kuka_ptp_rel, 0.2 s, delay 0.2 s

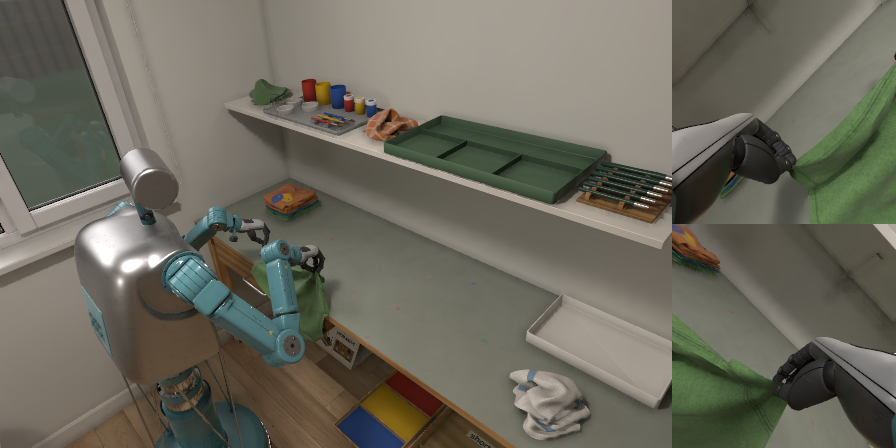R joints 32 33 -28 135 15 -93 39, 487 -187 943, 24 2 -97, 97 7 24, 0, tips 16 45 122, 22 57 125, 4 53 123. L joints 33 22 -37 131 3 -96 39, 484 120 918, 22 -2 -97, -97 8 -22, 0, tips 13 -50 121, 22 -50 123, 5 -56 124. Torso joints 274. Base. Camera -226 -1199 1875, 54 66 -52, 74 -67 -9

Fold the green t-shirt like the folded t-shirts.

R: PTP_REL {A1 1.18, A2 -0.32, A3 0.30, A4 0.78, A5 0.47, A6 -1.46, A7 -0.03}
R: SET_index({index_x 0.6, index_y -0.9, index_z -0.7})
L: PTP_REL {A1 0.44, A2 -0.20, A3 0.50, A4 0.80, A5 0.38, A6 -0.90, A7 -0.10}
